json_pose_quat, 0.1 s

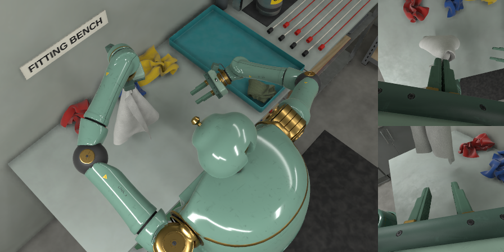R 469 -256 977, 33 85 -41, 93 -36 0, 37. L 545 6 1243, 24 -11 -97, -43 -90 0, 2. Base. Camera -127 427 2330, 34 -36 -87, -73 -69 1
{"right": {"position": [0.469, -0.256, 0.977], "rotation": [0.309, -0.690, -0.476, -0.449], "gripper": 0.037}, "left": {"position": [0.545, 0.006, 1.243], "rotation": [0.029, 0.967, -0.220, 0.128], "gripper": 0.002}, "base": [0.000, 0.000, 0.000]}

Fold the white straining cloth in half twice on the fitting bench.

{"right": {"position": [0.466, -0.257, 0.978], "rotation": [0.302, -0.696, -0.462, -0.458]}, "left": {"position": [0.548, -0.002, 1.243], "rotation": [0.021, 0.978, -0.160, 0.130], "gripper": 0.000}}
